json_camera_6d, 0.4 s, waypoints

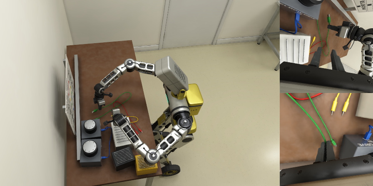R -312 117 1881, -10 71 69, 44 66 -61, 4. L -186 148 1691, -32 -13 94, -9 -98 -17, 28. Base. Camera 1704, 5 -58 -81
{"right": {"position": [-0.312, 0.117, 1.881], "rotation": [0.893, -0.243, 0.378, 0.439, 0.657, -0.613], "gripper": 0.004}, "left": {"position": [-0.186, 0.148, 1.691], "rotation": [-0.943, 0.139, -0.303, -0.092, -0.982, -0.165], "gripper": 0.028}, "base": [0.000, 0.000, 0.000]}

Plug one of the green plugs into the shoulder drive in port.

{"right": {"position": [-0.234, 0.108, 1.819], "rotation": [0.988, -0.065, 0.140, 0.154, 0.428, -0.890], "gripper": 0.000}, "left": {"position": [-0.186, 0.148, 1.691], "rotation": [-0.943, 0.139, -0.304, -0.092, -0.982, -0.165], "gripper": 0.028}, "base": [0.000, 0.000, 0.000]}
